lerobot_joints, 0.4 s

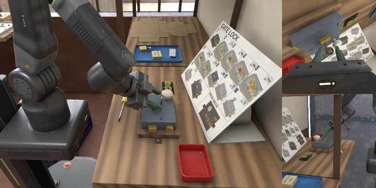R joints 18 22 117 88 34 -81, 463 -3 100, 67 37 -64, 1 86 50, 42. Torso joints 454. Camera 436 -558 537, -4 80 -60, 100 4 -1
{"j1.pos": 18.0, "j2.pos": 22.5, "j3.pos": 116.6, "j4.pos": 87.7, "j5.pos": 34.0, "j6.pos": -80.6, "grip.pos": 38, "t1.pos": 454.1}

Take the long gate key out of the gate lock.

{"j1.pos": 18.0, "j2.pos": 22.4, "j3.pos": 116.7, "j4.pos": 87.7, "j5.pos": 34.0, "j6.pos": -80.5, "grip.pos": 2, "t1.pos": 454.1}
